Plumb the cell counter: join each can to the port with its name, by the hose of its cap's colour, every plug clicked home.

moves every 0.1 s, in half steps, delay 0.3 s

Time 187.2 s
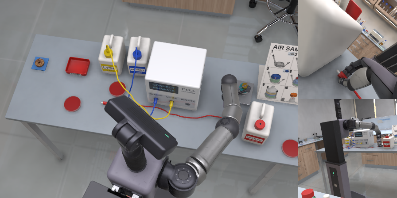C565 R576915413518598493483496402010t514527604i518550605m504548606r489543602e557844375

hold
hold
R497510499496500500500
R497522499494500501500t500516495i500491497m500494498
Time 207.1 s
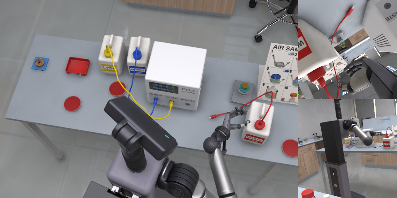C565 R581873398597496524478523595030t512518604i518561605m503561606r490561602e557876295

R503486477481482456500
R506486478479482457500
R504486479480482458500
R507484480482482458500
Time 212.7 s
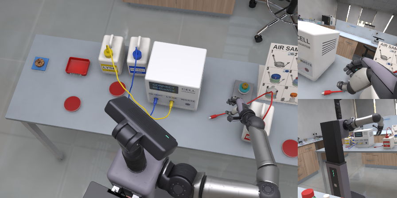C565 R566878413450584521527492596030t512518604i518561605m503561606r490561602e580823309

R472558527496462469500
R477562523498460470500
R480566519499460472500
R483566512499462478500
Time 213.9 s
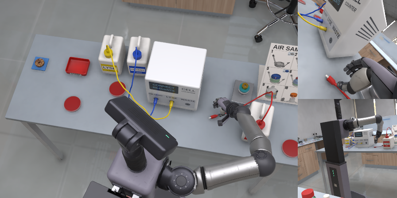C565 R558906421482598499469495595030t512518604i518561605m503561606r490561602e581826336

R489526496
R485544491498498501500
R485552491m500499500r500498500
R488552492t501505499i500497499m500498499
R489544496501500502500t500503500i500497500m500497500r500497500
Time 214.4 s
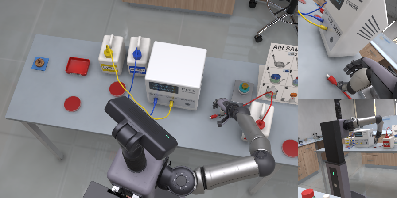C565 R558907420482598499469495595030t512518604i518561605m503561606r490561602e581827337

R492532497t501506499m500498499
R495522498t501512497i499494499m500496499
R497512499t500501500i500499500m500499500
Rt500506499i500496499m500497500
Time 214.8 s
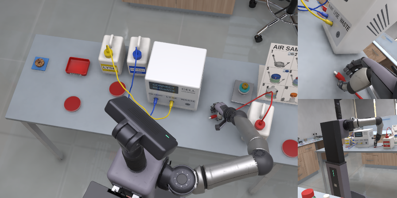C565 R556916419481598498468495595025t513521604i518559605m504559605r490559602e580832339

Rt499493502i500502501m500501501
Rm500502501
Rt499500502i500498501m500496501r500495500
Ri500495500
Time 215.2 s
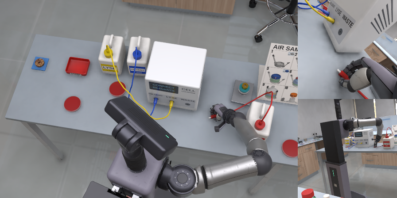C565 R556919419480598499469495595017t513526603i518556605m504556605r490557602e580834339

Rt500504500
Rt500506500i500494500m500494500r500495500
Rt500507500i500495500m500494500r500495500
Rt500501500i500500499m500497500r500495500
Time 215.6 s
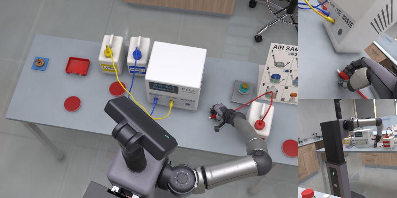C565 R556919419480598499469495595017t513525605i518554606m504554606r490554602e580834339

Rt501510496i500496498m500498498r500495500
Rt502519492i499491496m500496497
Rt502525489i499487495m500494497
Rt502523490r500497499
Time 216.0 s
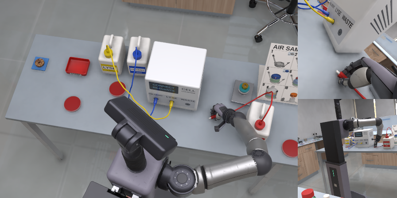C565 R556918419481598499469494595012t513526606i518551606m504550606r490549602e580834339

Rt502522491
hold
Rr500497499
hold
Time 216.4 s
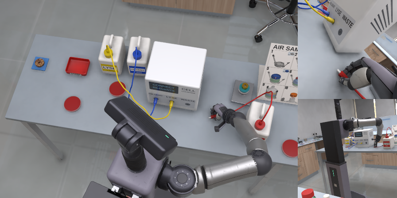C565 R556919419481598499469495595009t513529604i517551605m503551605r490546602e580834339

R497496499
R497480497497502499500
R494462496496504500500
R484442494493514499500t501515494i500490497m500496498
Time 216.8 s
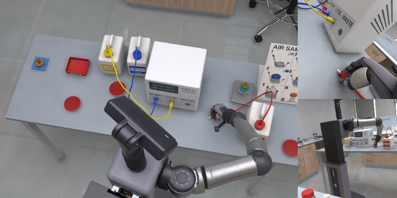C565 R556919419481598499469494595010t513529604i517551605m503551605r489546602e580834339

R471432488487524499500t501515495
R462432483482534499500
R463438479480540498500t501517493i500489496m501495498
R466446477478542499500t501520492i500488496
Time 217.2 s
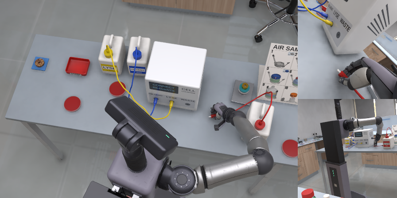C565 R555914419481598498471497596010t514529604i517551605m503550605r489545602e580828339

R471450478478542499500t501522492i500487496m501494498
R471454478478542499500
R469458478478542501500t500515495i500490497m500496499
R469464478477542503500t501516494m500495498
